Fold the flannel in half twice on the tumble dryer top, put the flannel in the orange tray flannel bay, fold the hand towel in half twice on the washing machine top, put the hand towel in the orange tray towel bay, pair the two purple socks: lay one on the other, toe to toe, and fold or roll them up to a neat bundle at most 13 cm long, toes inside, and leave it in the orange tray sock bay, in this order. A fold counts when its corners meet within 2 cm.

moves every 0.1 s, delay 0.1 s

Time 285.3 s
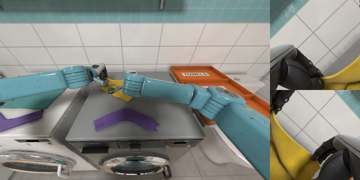C540 R494576354500590543501457590046t515516624i521577625m504578625e566555300 L456570362503587550495550413000t515461625i522452625m503454625e388540282 E500540

R500498509
R500499509
R500500509m500499500e499495502
R500500508
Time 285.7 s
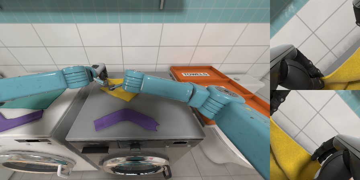C540 R494575358500590543501457590047t515516624i521577626m504578625e565554300 L456569362503587549495550413000t515461625i522452625m503454625e388540282 E500540

R500500506
hold
Ri501501500
R500500500
hold
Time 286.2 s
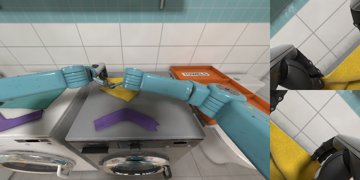C540 R494575359500590543501457590047t515516624i522578626m504578625e565553300 L456569362503587549495550413000t515461625i522452625m503454625e388540282 E500540

Ri500501500
hold
Rt500503500i499497500m500497500
R500500501t500505500i499495500m500495500
R500499502t500505500i499495500m500495500
R501499503t500505500i500494500m500495500
R501499503t500504500i500494500m500495500
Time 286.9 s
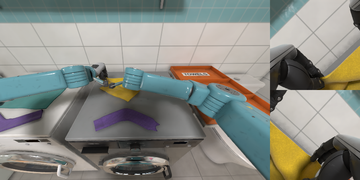C540 R494575360500590543501457590037t515521624i521572626m504572625e565553300 L456569362503587549495550413000t515461625i522452625m503454625e388540282 E500540

R501498504t500504500i500494500m500495500
R500498504t500504500i500494500m500495500
R500498504t500504500i500494500m500495500
R500499504t500505500i500494500m500495500
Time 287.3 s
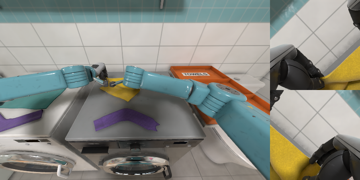C540 R494574362500590543501457590025t516525625i521565626m504566625e564552300 L456569362503587549495550413000t515461625i522452625m503454625e388540282 E500540

R500499503t500505500i500494500m500495500
R500499502t500505500i500493500m500495500
Rt500505500i500493500m500495500
Rt499505500i500493500m500495500
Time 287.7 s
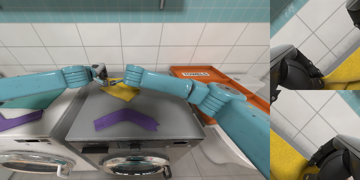C540 R494574363500590543501457590013t516531625i521558626m504559625e564552300 L456569362503587549495550413000t515461625i522452625m503454625e388540282 E500540

Rt499505500i500493499m500495500
Rt500505500i500492499m500495500
Rt500505500i500493499m500495500
Rt500506500i500495499m500495500
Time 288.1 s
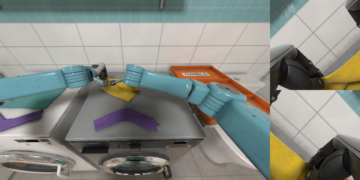C540 R494574363500590543501457590000t515536625i522550626m504553625e564552300 L456569362503587549495550413000t515461625i522452625m503454625e388540282 E500540

Rt500506500m500495500
Rt500506500m500494500
Rt500508499
Rt500509499
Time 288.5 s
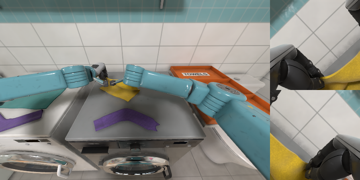C540 R494574363500590543501457590000t515538626i522549625m504550627e564552300 L456569362503587549495550413000t515461625i522452625m503454625e388540282 E500540

Rt501513496i499493498m501494497
Rt502525489i497485493m501489494
R500497500t504538482i496479489m502485491 L500497500
R500492500499500500500t504539481i496479489m501485491 L499493500499500500500e501492500
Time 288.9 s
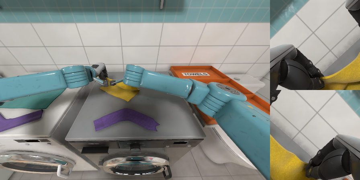C540 R494573363500590543501457590000t514542625i522545624m503550627e564552300 L456569362503587549495550413000t515461625i522452625m503454625e388539282 E500540

R500484499 L499488500497499500500
R501478498498499500500 L500484499495498501500
R501474497 L501479498495497501500
R502470497498500499500m501484491 L500474496494497500500
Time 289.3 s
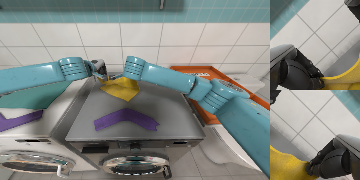C540 R494565362500591541500459591000t514546624i521545624m505551627e564548301 L456562362501589545497545411000t515461625i522452625m503454625e390534283 E500540

R500468494497500499500 L500472494494498500500
R500467492497500500500e497478501 L501471493495498500500
R500468490 L501471492496498501500e504480499
R500468488 L500471489498498501500
